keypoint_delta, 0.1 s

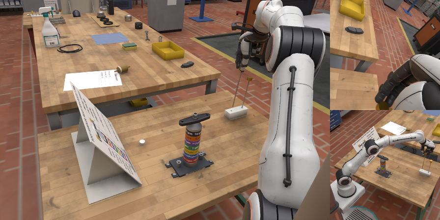R 366 432 1043, 0 100 0, 9 0 100, 15, tips 22 48 176, 34 82 178, 9 87 178, -15 60 80, -31 59 72. Base. Camera 725, 2 55 84, 100 -3 0

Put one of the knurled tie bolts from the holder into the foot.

R499498499502501515500501486t502522493i498491497m500488495r500500500l501499500
